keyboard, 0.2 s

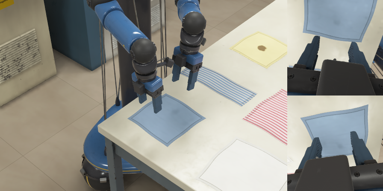R -7 1036 1199, 7 100 7, -69 0 72, 60. L 110 1036 1311, -14 98 -13, -69 0 72, 60. Camera 2015, -2 64 77, 100 3 0

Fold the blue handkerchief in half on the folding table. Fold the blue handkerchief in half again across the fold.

R> f23 L> f23
